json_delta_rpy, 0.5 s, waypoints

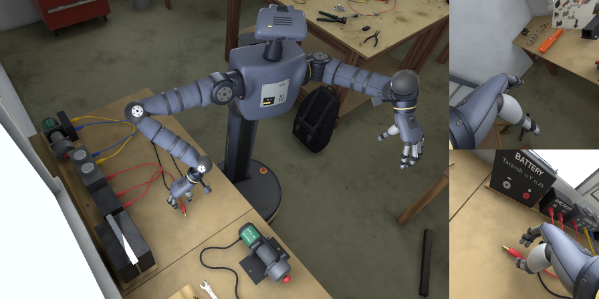R 319 -474 43, 8 0 -100, 1 -100 0, 32, tips 15 23 124, 24 70 125, 6 70 125, -10 40 66, -21 39 60. L 586 170 461, 0 0 -100, -100 0 0, 96, tips 15 12 123, 21 -106 124, 4 -106 125, -13 -107 122, -28 -104 102. Base. Camera 962 -593 1248, -56 26 -79, 36 93 5

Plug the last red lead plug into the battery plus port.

{"right": {"position": {"x": -0.8, "y": 2.1, "z": -27.5}, "rotation": {"roll": 0.1, "pitch": 0.0, "yaw": -1.2}, "thumb": {"thumb_x": -0.1, "thumb_y": 0.1, "thumb_z": 0.0}, "index": {"index_x": 0.0, "index_y": -0.1, "index_z": 0.0}, "middle": {"middle_x": 0.0, "middle_y": 0.0, "middle_z": -0.1}, "ring": {"ring_x": 0.0, "ring_y": -0.1, "ring_z": -0.8}, "little": {"little_x": 0.2, "little_y": 0.1, "little_z": -0.6}}}
